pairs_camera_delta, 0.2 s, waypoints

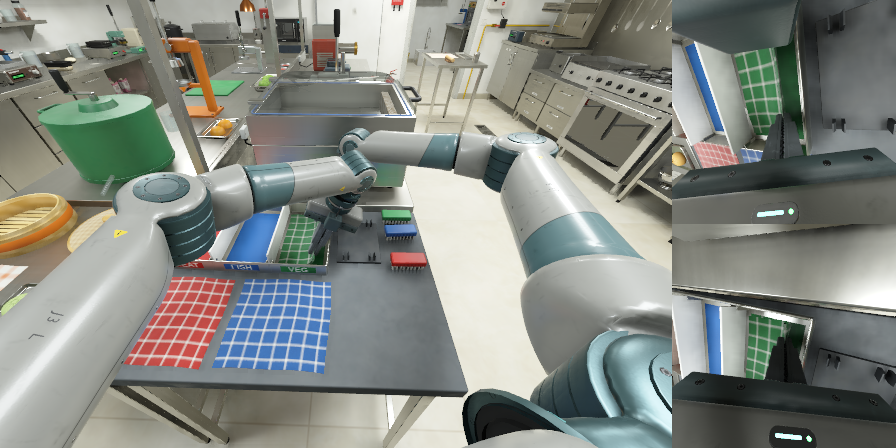R -51 -20 798, -39 68 63, 92 33 22, 2. L -59 68 698, -39 68 63, 92 32 22, 3. Base. Camera 541, 0 -75 -66

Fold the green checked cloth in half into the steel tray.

R: position x=+4 y=+2 z=+2 rotation rx=-0.2 ry=-0.8 rz=+0.8 grip=-2 | L: position x=+5 y=+3 z=+2 rotation rx=+0.2 ry=-0.6 rz=+0.8 grip=+3 | base forward=+0 left=+0 turn_left=+0.0
